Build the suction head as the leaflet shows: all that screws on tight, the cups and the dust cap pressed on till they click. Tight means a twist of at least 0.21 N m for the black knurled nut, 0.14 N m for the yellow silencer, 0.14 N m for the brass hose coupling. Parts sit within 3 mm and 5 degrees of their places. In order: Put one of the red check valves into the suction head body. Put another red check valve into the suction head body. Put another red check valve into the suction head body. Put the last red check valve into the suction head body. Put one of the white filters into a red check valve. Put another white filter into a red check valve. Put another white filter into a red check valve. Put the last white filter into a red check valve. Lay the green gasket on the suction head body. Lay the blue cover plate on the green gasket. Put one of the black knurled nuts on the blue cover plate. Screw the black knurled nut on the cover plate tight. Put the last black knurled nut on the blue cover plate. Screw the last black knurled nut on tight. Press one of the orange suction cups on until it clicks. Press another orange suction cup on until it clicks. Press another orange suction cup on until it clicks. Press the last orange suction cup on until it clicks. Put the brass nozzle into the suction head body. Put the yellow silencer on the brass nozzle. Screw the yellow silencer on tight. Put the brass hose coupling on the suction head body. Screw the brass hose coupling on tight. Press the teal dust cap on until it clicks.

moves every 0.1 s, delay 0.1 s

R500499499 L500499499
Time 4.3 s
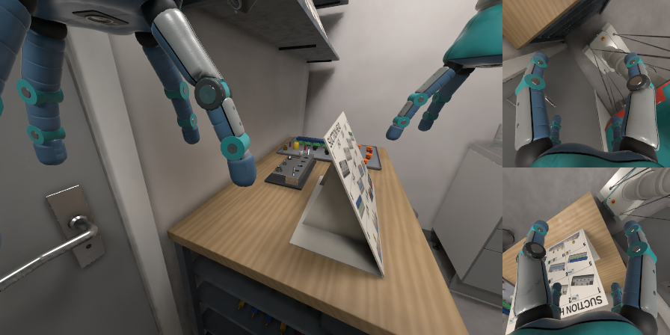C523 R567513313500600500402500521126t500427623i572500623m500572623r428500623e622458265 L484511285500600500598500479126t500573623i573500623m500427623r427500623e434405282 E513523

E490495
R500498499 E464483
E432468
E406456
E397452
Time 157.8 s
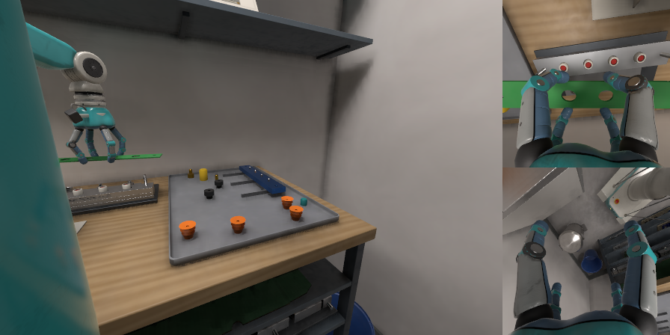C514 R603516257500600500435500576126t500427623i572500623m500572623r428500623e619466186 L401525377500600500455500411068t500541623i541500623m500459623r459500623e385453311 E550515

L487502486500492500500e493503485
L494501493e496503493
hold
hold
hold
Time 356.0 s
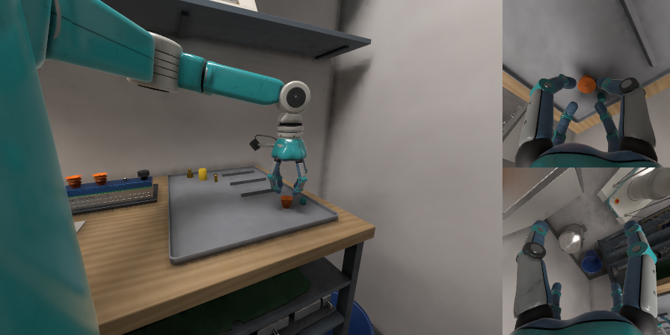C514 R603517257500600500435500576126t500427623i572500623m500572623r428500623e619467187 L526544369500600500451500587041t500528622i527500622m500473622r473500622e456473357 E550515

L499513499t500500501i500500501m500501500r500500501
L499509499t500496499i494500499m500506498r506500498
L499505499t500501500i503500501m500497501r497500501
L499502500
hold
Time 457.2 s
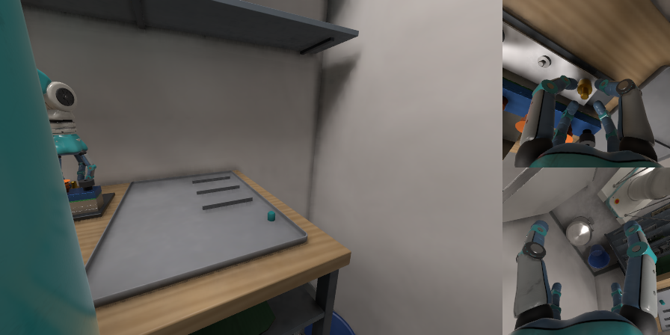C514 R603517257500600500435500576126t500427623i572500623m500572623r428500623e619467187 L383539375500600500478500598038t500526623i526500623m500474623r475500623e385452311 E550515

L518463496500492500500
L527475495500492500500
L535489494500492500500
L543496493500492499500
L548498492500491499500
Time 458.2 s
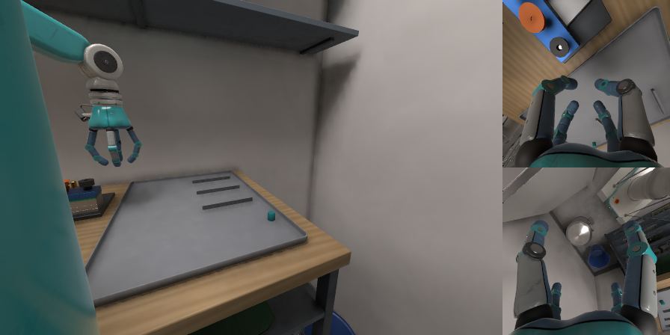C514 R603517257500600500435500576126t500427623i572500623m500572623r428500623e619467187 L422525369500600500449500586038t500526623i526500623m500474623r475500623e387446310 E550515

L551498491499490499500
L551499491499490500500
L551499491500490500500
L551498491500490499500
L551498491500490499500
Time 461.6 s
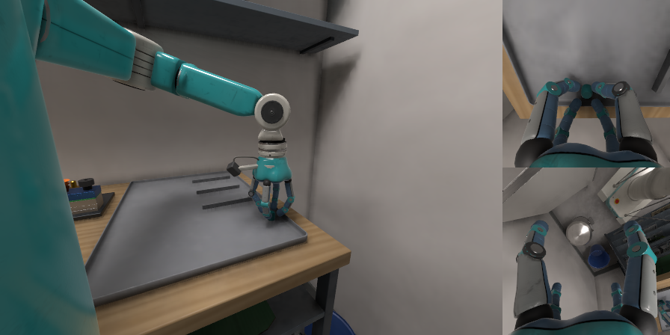C514 R603517257500600500435500576126t500427623i572500623m500572623r428500623e619467187 L514551354500600500407500536025t500519623i520500623m500481623r480500623e446472357 E550515

Lt500496500i494500500m500504500r506500500
Lt500493501i493500501r508500501
Lt500503501i503500501m500497501r497500501
L499498500t500497497i493500495m500507496r507500496
L499498500t500491493i484500489m500517490r515500489
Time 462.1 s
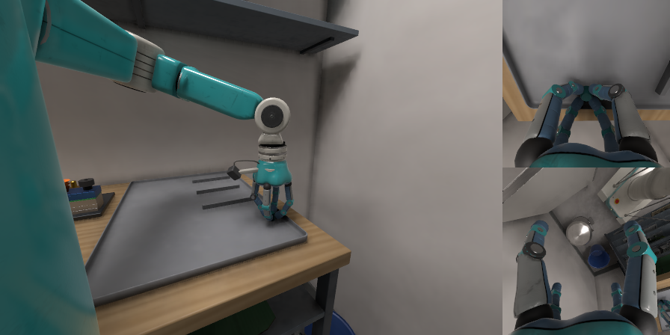C514 R603517257500600500435500576126t500427623i572500623m500572623r428500623e619467187 L514553354500600500407500536017t500516623i515500623m500485622r485500623e446473357 E550515

L499494500t500487492i480500488m500520488r519500488
L499488499i482500489
L499478499t500489494i483500490m500517490r517500490e497488499
L500471499e497483498
L500475499e496488499
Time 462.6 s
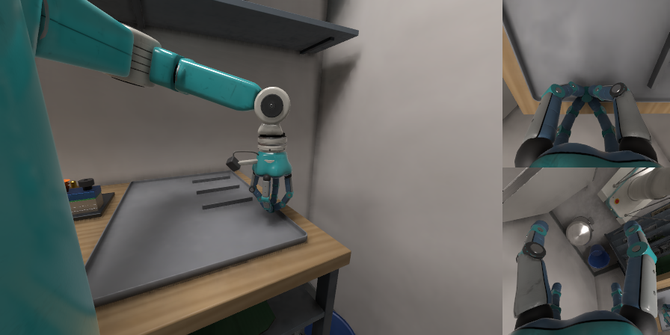C514 R603517257500600500435500576126t500427623i572500623m500572623r428500623e619466187 L514546354500600500407500536012t500514621i512500620m500488620r487500620e445470357 E550515

L499482499e498492499
L499490500e499495499
hold
L500497500
hold
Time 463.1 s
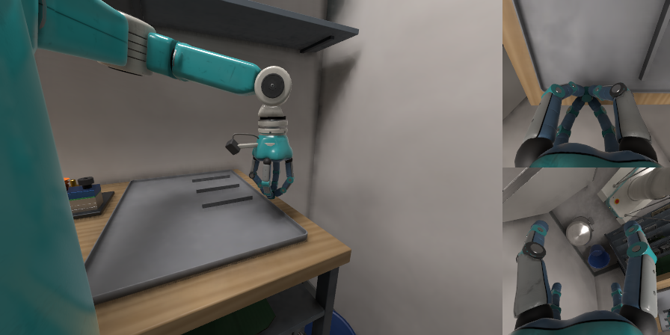C514 R603516257500600500435500576126t500427623i572500623m500572623r428500623e619466187 L514540354500600500407500536012t500514621i512500620m500488620r487500620e444466356 E550515

L499496500
L497488500
L493478500
L480469501500501500500
L467466503500503500500
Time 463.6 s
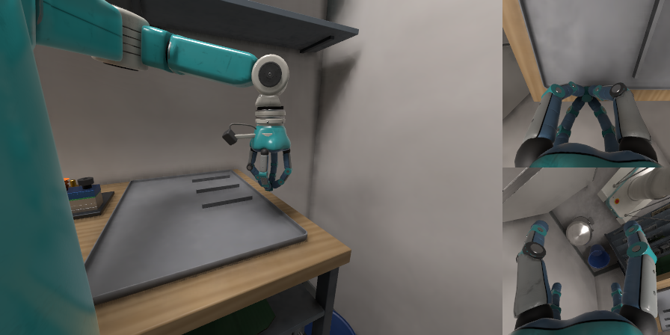C514 R603516257500600500435500576126t500427623i572500623m500572623r428500623e619466187 L511533354500600500407500537012t500514621i512500620m500488620r487500620e442463355 E550515

L457474505500503500500
L451484506500502500500
L448492508500502500500
L447496509500503500500
L447498510500503500500
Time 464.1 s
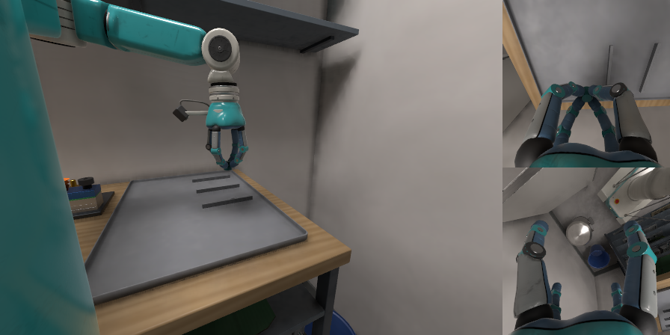C514 R603516257500600500435500576126t500427623i572500623m500572623r428500623e619466187 L487524358501600500409501541012t500514621i512500620m500488620r487500620e419456347 E550515

L447499510499502500500
L447499510499502501500
L448498511500502501500
L448498511500503500500
L448498510500503500500
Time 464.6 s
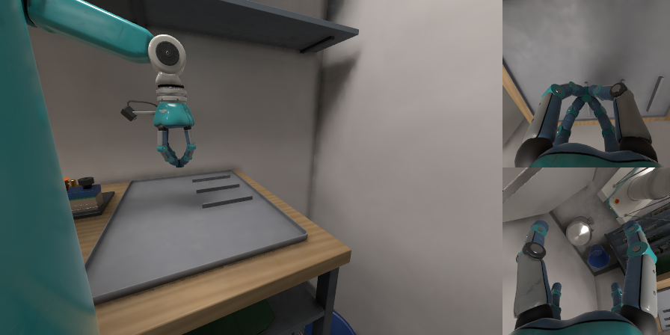C514 R603516257500600500435500576126t500427623i572500623m500572623r428500623e619466187 L458524363501600499411502545012t500514621i512500620m500488620r487500620e399449330 E550515

L447498510500502501500
L447499510500502500500
L447499509500503500500
L447498508500503500500e487498479
L447498506500502500500
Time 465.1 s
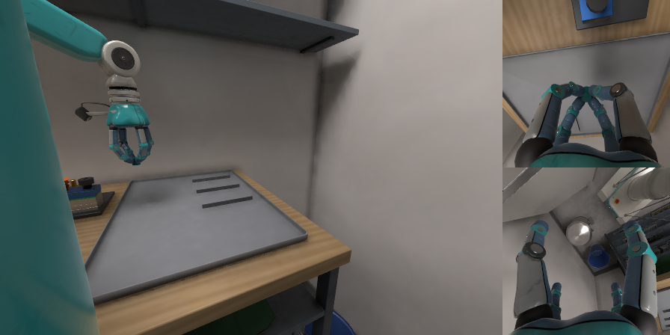C514 R603516257500600500435500576126t500427623i572500623m500572623r428500623e619466187 L428524368501600498413502549012t500514621i512500620m500488620r487500620e390445314 E550515

L447499505500502500500
L447499504500503501500
L447498503500503501500
L447498500500502500500
L447498499500502500500
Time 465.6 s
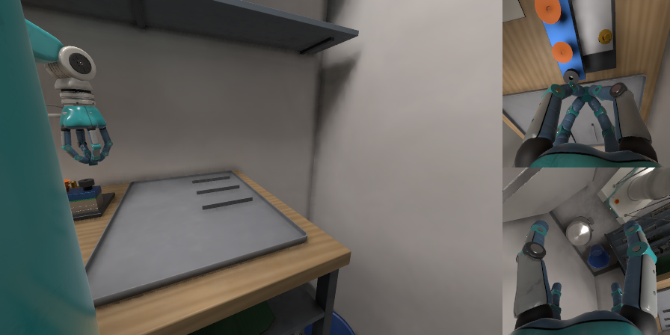C514 R603517257500600500435500576126t500427623i572500623m500572623r428500623e619467187 L399525371502600498415502553012t500514621i512500620m500488620r487500620e385445305 E550515

L447498497500503500500
L448499495
L455502494500502500500
L463506493499502500500
L473518494499502500500
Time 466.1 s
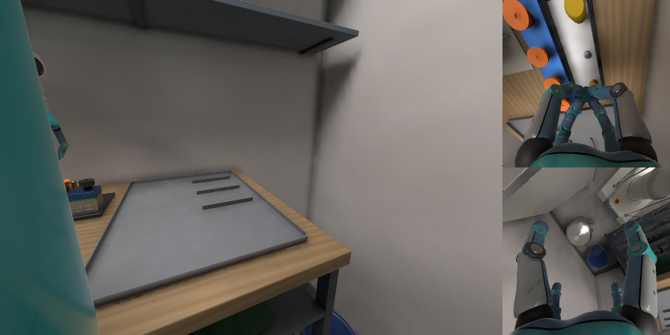C514 R603517257500600500435500576126t500427623i572500623m500572623r428500623e619467187 L372526368502600498418503556012t500514621i512500620m500488620r487500620e383448302 E550515

L482528496500502500500e500508509
L489526499i483501490m500518489r517501490e502505510
L495518499
L499508499
hold
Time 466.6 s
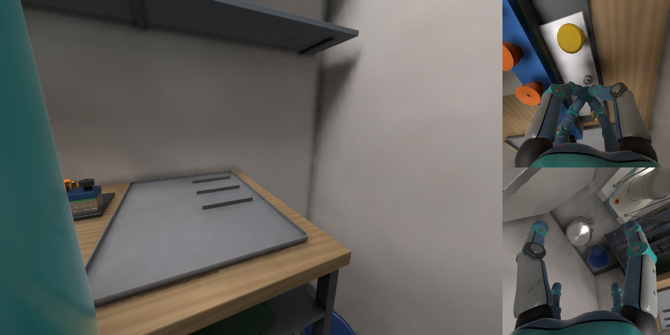C514 R603517257500600500435500576126t500427623i572500623m500572623r428500623e619467187 L365538366502600497419503558012t500514621i512500620m500488620r487500620e383452305 E550515

L500499500500501500500
Li483501490r517501490
Li483501490r517501490
Li483501490r517501490
Li483501490r517501490
Li483501490r517501490
L501499500i483501490r517501490
Li483501490r517501490
Li483501490r517501490
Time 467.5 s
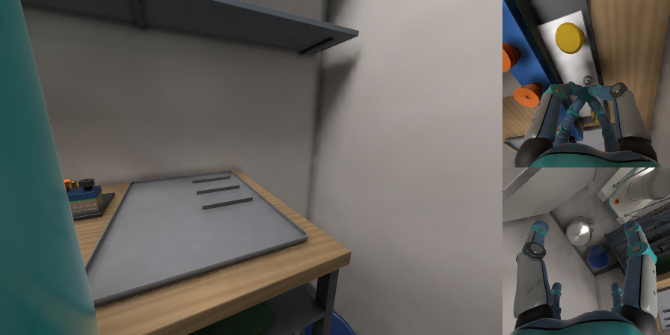C514 R603517257500600500435500576126t500427623i572500623m500572623r428500623e619467187 L365538366502600497419503559012t500514621i512500620m500488620r487500620e383452306 E550515

Li483501490r517501490
Li483502490r517502490
L499501500i483502490r517502490
L499507500i483502490r517502490
L499511501i483502490r517502490
L499511501i483502490r517502491
L499509500i483502490r517502490
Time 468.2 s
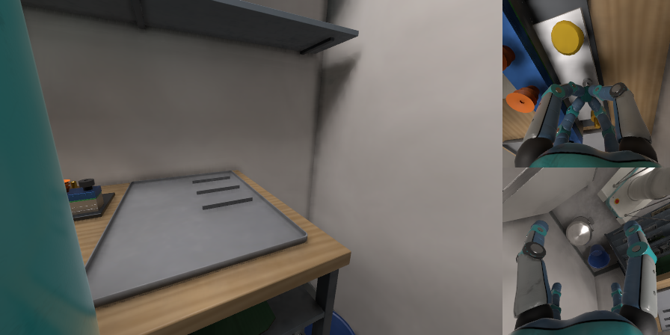C514 R603517257500600500435500576126t500427623i572500623m500572623r428500623e619467187 L365541367502600497419503559012t500514621i512500620m500488620r487500620e383454307 E550515

L500508499i483502490r517502490
L500507499i483502490m499518489r517502490
L500507500i483502490m499518489r517502490
L500506500i483502491m499518489r517502491
Li483502490m499518489r516502490
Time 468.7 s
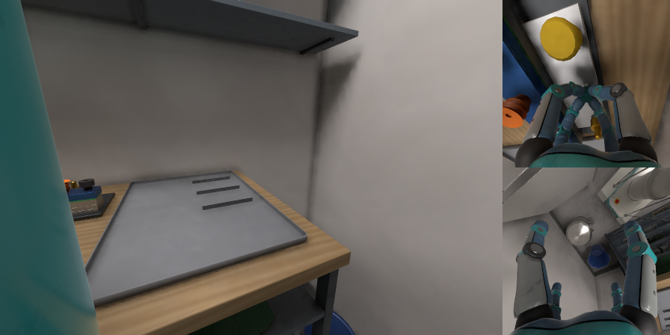C514 R603517257500600500435500576126t500427623i572500623m500572623r428500623e619467187 L365546367502600498419503559012t500514621i512500620m500488620r487500620e383455309 E550515

Lt500490495i483502490m499518489r516502491
Li483502490m499518489r516502491
Li483502490m499518489r516502491
L500503500i483502490m499518489r516502491
L500501500i483502490m499518489r516502491
L500499500i483502490m499518489r516502491
L500497500i483502490m499518489r516502491
L500497500i483502490m499518489r516502491
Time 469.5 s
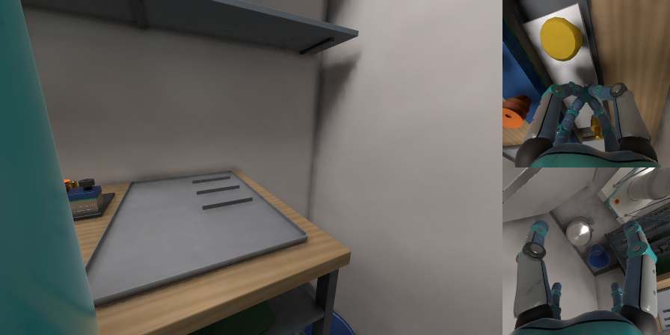C514 R603517257500600500435500576126t500427623i572500623m500572623r428500623e619467187 L365546367502600497419503559012t500514621i512500620m500488620r487500620e383455309 E550515

Lt500489494i483502490m499518489r516502491
Li483502490m499518489r516502491
Li483502490m499518489r516502491
Li483502490m499518489r516502491
Lt500494498i491501496m500510495r509501496
L500498500t500501500i499500500m500501500r501500500
Lt500502500i501500500m500499500r499500500
Lt500503500i502500500m500498500r497500500
L500498500t500503499i503500499m500497499r496500499
Lt500502500r497500500
hold
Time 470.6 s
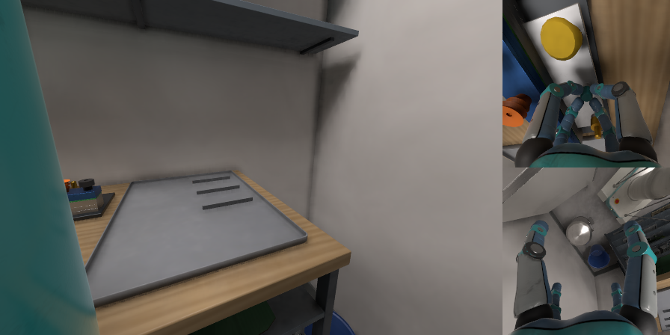C514 R603517257500600500435500576126t500427623i572500623m500572623r428500623e619467187 L365545367502600497419503559018t500517621i515500621m500485621r484500621e383455308 E550515

Lt500501501i503500501m500496501r498500501
Lt500503501i504500502m500495502r497500501
L499494499t500504501i505500502m500495502r496500501
L499487499m500496501r496500501
L499480499t500502501i503500501m500497501r497500501
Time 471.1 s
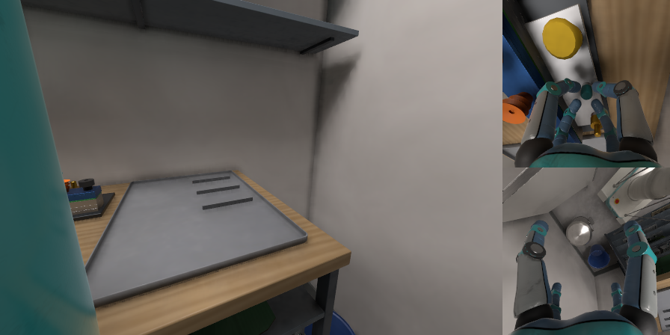C514 R603517257500600500435500576126t500427623i572500623m500572623r428500623e619467187 L365544367502600497419503559028t500521622i521500622m500480622r479500622e383455308 E550515

L500476500r498500501
L499474501t500501501
L497472503
L494466505501500500500t500503500i503500500m500497500r497500500
L492458506501500501500
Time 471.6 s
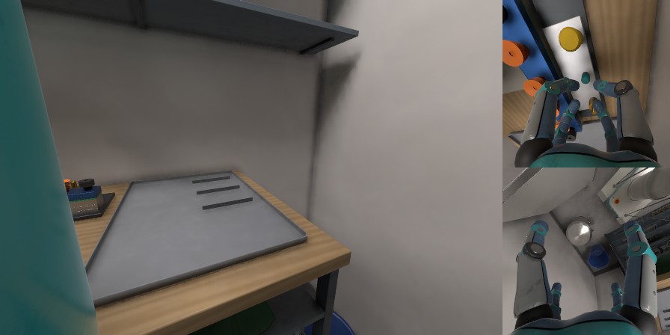C514 R603517257500600500435500576126t500427623i572500623m500572623r428500623e619467187 L364530368502600498419503559032t500523623i523500623m500477623r477500623e383451305 E550515

L493453506501500501500
L493453506501500501500
L493462506
L494476505
L496487504501500500500
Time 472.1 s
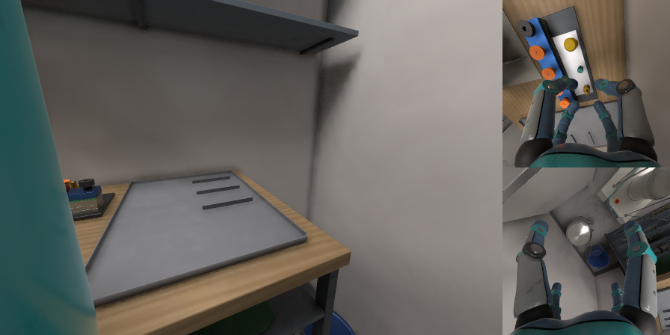C514 R603517257500600500435500576126t500427623i572500623m500572623r428500623e619467187 L361508371501600500419501559038t500526623i525500623m500475623r474500623e384446303 E550515

hold
hold
hold
hold
hold
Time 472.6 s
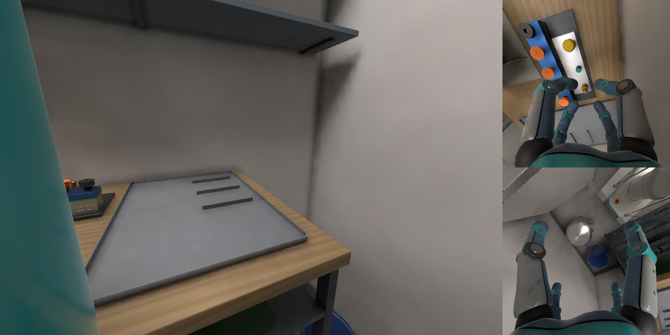C514 R603517257500600500435500576126t500427623i572500623m500572623r428500623e619467187 L360507372501600500419500559038t500526623i525500623m500475623r474500623e385446304 E550515

hold
hold
hold
hold
hold
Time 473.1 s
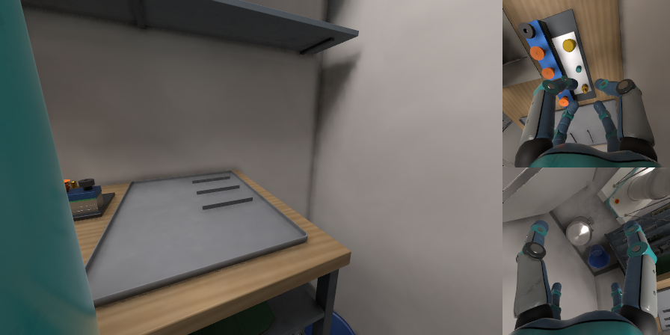C514 R603517257500600500435500576126t500427623i572500623m500572623r428500623e619467187 L360507372501600500419500559038t500526623i525500623m500475623r474500623e385446304 E550515

done
